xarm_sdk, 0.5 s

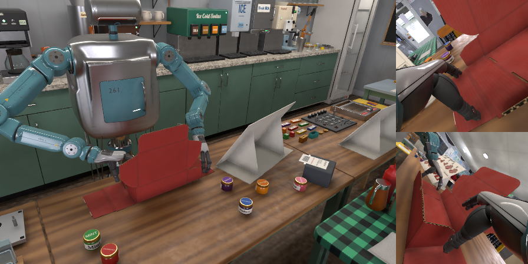R 410 -99 86, 27 42 -87, 48 72 50, 96, tips 15 -12 123, 21 106 124, 4 106 126. L 401 227 17, 6 -21 -98, -100 -3 -5, 96, tips 15 12 122, 22 -106 124, 4 -106 126. Base. Camera 1282 -382 706, -74 51 -44, 55 83 4
right.set_servo_cartesian([410.5, -98.8, 86.5, 150.1, -0.1, 146.4])
right.set_gripper_position(850)
right.move_thumb(15.0, -12.4, 123.0)
right.move_index(21.3, 105.8, 124.2)
right.move_middle(4.2, 106.3, 125.5)
left.set_servo_cartesian([400.7, 227.0, 16.7, -177.0, -12.0, -88.7])
left.set_gripper_position(850)
left.move_thumb(15.3, 12.2, 122.1)
left.move_index(21.6, -105.7, 124.2)
left.move_middle(4.2, -106.3, 125.6)
base.move(0.0, 0.0, 0.0)

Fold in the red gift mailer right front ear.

right.set_servo_cartesian([401.8, -94.5, 113.4, 156.1, -3.4, 138.8])
right.move_thumb(15.0, -10.0, 123.4)
right.move_index(21.4, 101.8, 125.2)
right.move_middle(4.2, 104.3, 125.5)
left.set_servo_cartesian([398.0, 228.2, 1.7, -177.5, -12.0, -88.5])
left.set_gripper_position(778)
left.move_thumb(14.4, 6.1, 122.8)
left.move_index(21.5, -105.7, 124.5)
left.move_middle(3.0, -104.5, 126.9)
base.move(0.1, 0.0, 0.0)
